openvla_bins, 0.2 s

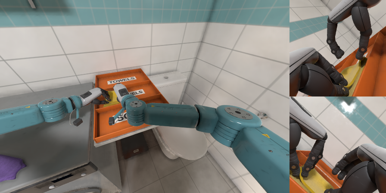R -136 -6 509, -30 18 94, -34 -94 7, 32, tips 15 23 125, 21 70 125, 4 70 125. L -201 19 527, 37 29 88, -47 88 -9, 0, tips 15 -35 126, 21 -49 125, 4 -51 127. Base. Head 9 40. Camera 395, 0 -76 -65

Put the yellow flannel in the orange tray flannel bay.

128 125 125 128 128 128 84 128 128 128 128 128 128 128 128 128 128 128 128 128 128 128 0 128 128 128 128 128 128 128 128 128 128 128 128 128 128
